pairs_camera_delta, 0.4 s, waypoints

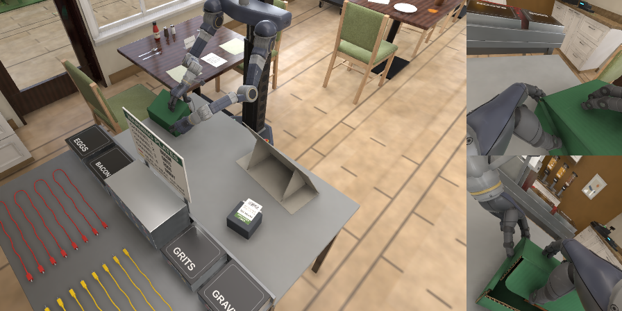R -315 -279 1765, -17 78 61, -67 37 -65, 80, tips 14 -1 125, 23 94 126, 6 94 126, -9 40 62, -22 40 57. L -309 -176 1730, -32 -5 95, 79 -56 24, 84, tips 18 2 125, 24 -99 126, 6 -95 125, -10 -41 63, -21 -40 57. Base. Camera 2035, 0 -67 -75

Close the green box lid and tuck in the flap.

R: position x=+8 y=+1 z=+15 rotation rx=+4.3 ry=+2.6 rz=-3.3 grip=+1 thumb thumb_x=+1 thumb_y=-1 thumb_z=+0 index index_x=+0 index_y=+4 index_z=+0 middle middle_x=+0 middle_y=+4 middle_z=+0 ring ring_x=+0 ring_y=+0 ring_z=+1 little little_x=+0 little_y=+0 little_z=+0 | L: position x=+0 y=+0 z=+3 rotation rx=-0.1 ry=+0.0 rz=+0.0 grip=-4 thumb thumb_x=-2 thumb_y=-1 thumb_z=+0 index index_x=+0 index_y=+1 index_z=+0 middle middle_x=+0 middle_y=+3 middle_z=+0 ring ring_x=+0 ring_y=+0 ring_z=+0 little little_x=+0 little_y=+0 little_z=+0 | base forward=+0 left=+0 turn_left=+0.0
